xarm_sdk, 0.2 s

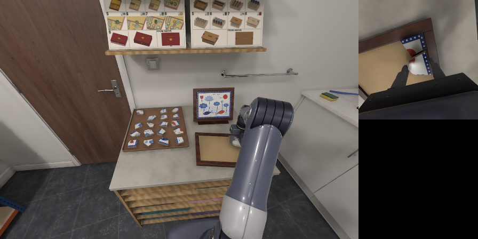R 540 -264 867, 0 0 -100, -15 -99 0, 55. Base. Camera 27 144 1492, 77 -7 -63, -10 -100 0
arm.set_servo_cartesian([540.4, -263.5, 867.0, 179.8, 0.0, -8.6])
arm.set_gripper_position(423)
base.move(0.0, 0.0, 0.0)

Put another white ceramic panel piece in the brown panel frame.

arm.set_servo_cartesian([541.2, -263.7, 862.2, 179.7, 0.0, -9.1])
arm.set_gripper_position(345)
base.move(0.0, -0.1, 0.0)
